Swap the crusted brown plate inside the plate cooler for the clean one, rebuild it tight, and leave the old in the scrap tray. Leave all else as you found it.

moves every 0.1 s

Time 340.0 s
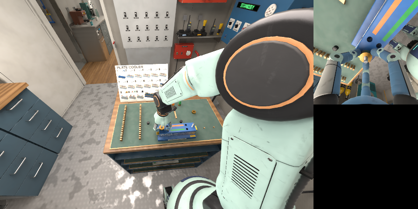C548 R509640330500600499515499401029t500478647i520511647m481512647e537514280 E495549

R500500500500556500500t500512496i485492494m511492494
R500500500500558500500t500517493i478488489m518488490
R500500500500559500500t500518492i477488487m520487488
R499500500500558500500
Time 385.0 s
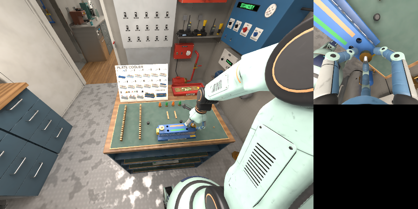C548 R557641334500600500589500546043t500471646i526515647m475515647e554512279 E495549

R500500500500443500500
R500500500500442500500
R500500500499442500500
R500500500499443500500
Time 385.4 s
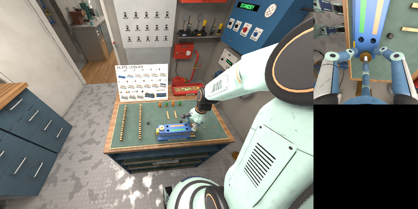C548 R557640334500600499523501597043t500470646i526514647m475515647e554512279 E495549

R500500500500443500500
R500500500500442500500
R500500500500442500500
R500500500499442500500
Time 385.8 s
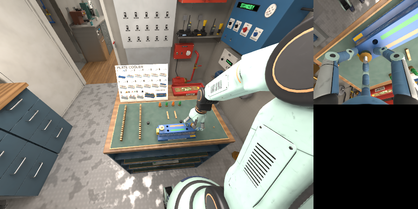C548 R557641334500600500440500580043t500470646i526514647m475515647e554512279 E495549

R500500500499443500500
R500500500500442500500
R500500500500442500500
R500500500500443500500
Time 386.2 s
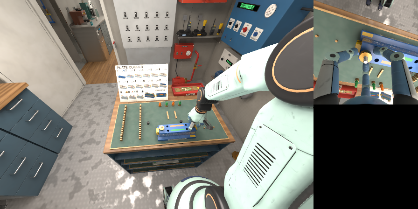C548 R557640334500600499400500506043t500470646i526514647m475515647e554512279 E495549

R500500501500442500500
R500500500500442500500
R500500500500443500500
R500500500500443500500
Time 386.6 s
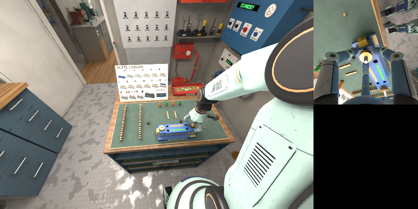C548 R557641334500600499431499427043t500470646i526514647m475515647e554512279 E495549

R500500500500447500500
R500500500500466500500
hold
R500500500500498500500
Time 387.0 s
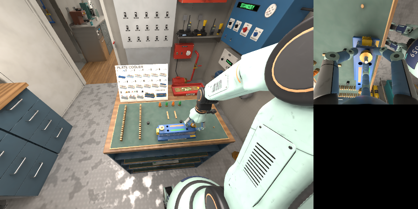C548 R557641334500600499466499406043t500470646i526514647m475515647e554512279 E495549

hold
hold
Rt500504501i495497500m505497500
hold
Rt500505500i495497500m505497500
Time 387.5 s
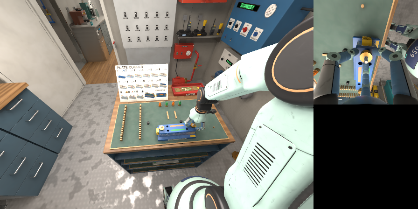C548 R557641334500600499466499406036t500473647i523513647m478513647e554512279 E495549

Rt500506500i494497500m505497500
Rt500506500i495497500m505497500
Rt500506500i499500500m505497500
Rt500503499i494497498m504497498
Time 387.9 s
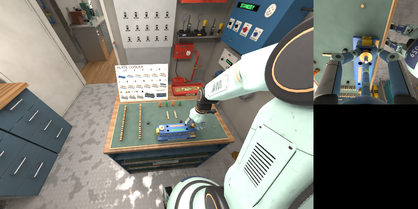C548 R557640334500600499466499406028t500479648i520511648m481511648e554512279 E495549

R500500500t500509496i487493494m512493494
R500500500500504500500t500512494i482490491m516491491
R500500500500525500500
R500500500500547500500
